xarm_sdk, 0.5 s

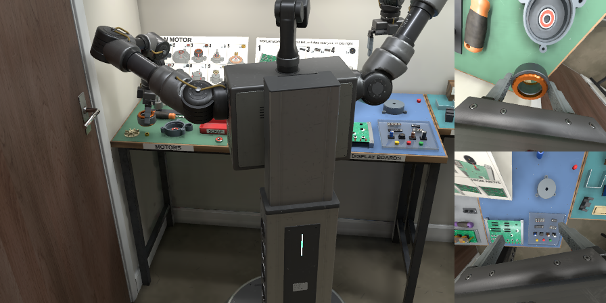R 441 -452 284, 0 0 -100, 0 -100 0, 110. L 495 455 82, 0 21 -98, -100 -2 0, 72. Base. Camera -1297 297 962, 86 -7 -51, -11 -99 -4
right.set_servo_cartesian([440.9, -451.7, 283.7, 179.9, 0.1, 0.0])
right.set_gripper_position(850)
left.set_servo_cartesian([495.2, 455.4, 81.9, -179.7, 12.2, -88.9])
left.set_gripper_position(555)
base.move(0.0, 0.0, 0.0)

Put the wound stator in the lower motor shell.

right.set_servo_cartesian([440.9, -453.6, 282.9, 180.0, 0.0, 0.0])
left.set_servo_cartesian([491.1, 353.9, 85.4, -179.8, 12.3, -88.0])
left.set_gripper_position(460)
